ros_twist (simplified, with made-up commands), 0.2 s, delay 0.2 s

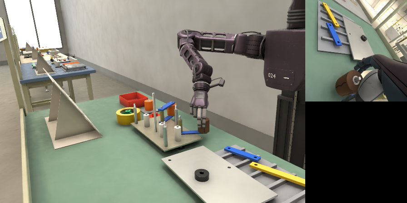R 415 -93 73, 0 -1 -100, 70 71 0, 66, tips 13 0 105, 20 79 105, 5 79 106, -8 34 56, -18 33 50. Base. Camera 968 615 445, -42 -86 -30, -89 46 -7

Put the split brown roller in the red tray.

twist: {linear: {x: 0.000, y: 0.000, z: 0.000}, angular: {x: 0.00, y: 0.00, z: 0.00}}
gripper: {position: 0.049}
thumb: {thumb_x: 0.001, thumb_y: 0.020, thumb_z: 0.000}
index: {index_x: 0.000, index_y: -0.026, index_z: 0.000}
middle: {middle_x: 0.000, middle_y: -0.021, middle_z: 0.000}
ring: {ring_x: 0.000, ring_y: 0.000, ring_z: 0.000}
little: {little_x: 0.000, little_y: 0.000, little_z: 0.000}
cmd_vel: {linear: {x: 0.000, y: 0.000}, angular: {z: 0.00}}
